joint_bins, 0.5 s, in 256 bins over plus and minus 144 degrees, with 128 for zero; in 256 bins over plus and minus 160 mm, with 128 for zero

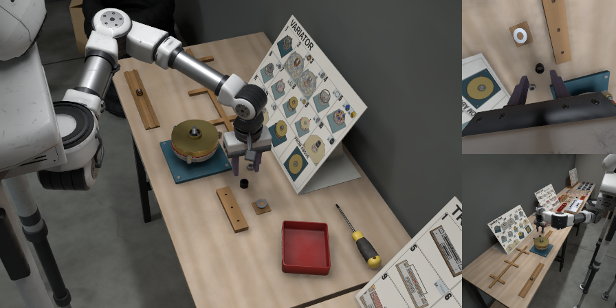R joints -68 102 100 119 84 75 -134, 661 69 910, 0 0 -100, -100 9 0, 44. Torso joints 669. Base. Camera 248 -831 1982, 26 64 -72, 93 -36 3

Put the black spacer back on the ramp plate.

128 128 128 128 128 128 128 83 128 128 128 128
